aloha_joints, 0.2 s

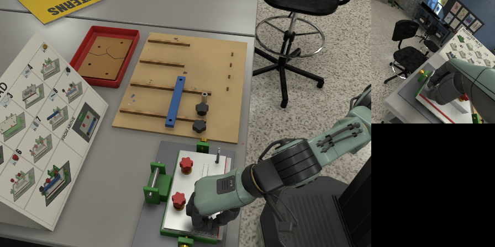R joints -35 14 97 -26 -79 37, 602 278 981, 7 -1 -100, 99 -8 7, 6, tips 19 43 149, 31 68 149, 8 68 150, -13 52 68. Torso joints 784. Base. Camera 669 587 1705, -2 -64 -77, -100 4 0
[-0.615, 0.248, 1.694, -0.447, -1.374, 0.654, 0.05, 0.019, 0.043, 0.149, 0.031, 0.068, 0.149, 0.008, 0.068, 0.150, -0.013, 0.052, 0.068, 0.784, 0.000, 0.000, 0.000]

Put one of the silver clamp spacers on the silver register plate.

[-0.615, 0.247, 1.692, -0.447, -1.373, 0.655, 0.06, 0.019, 0.042, 0.149, 0.031, 0.069, 0.149, 0.008, 0.069, 0.150, -0.013, 0.051, 0.068, 0.784, 0.000, 0.000, 0.000]
